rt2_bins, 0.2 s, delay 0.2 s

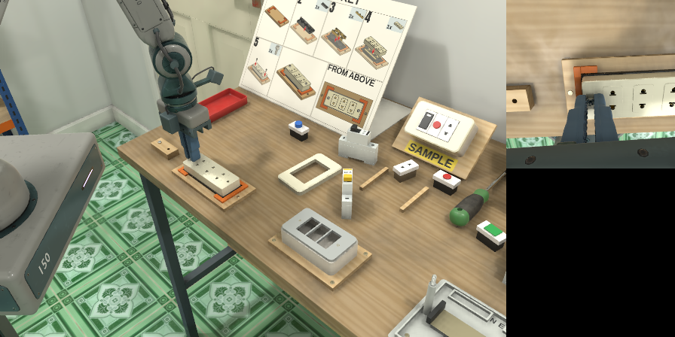R 328 286 48, 2 1 -100, 74 -68 1, 7. Camera 551 -530 636, -10 79 -61, 99 5 -9

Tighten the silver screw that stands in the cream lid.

0 128 128 127 128 128 173 206
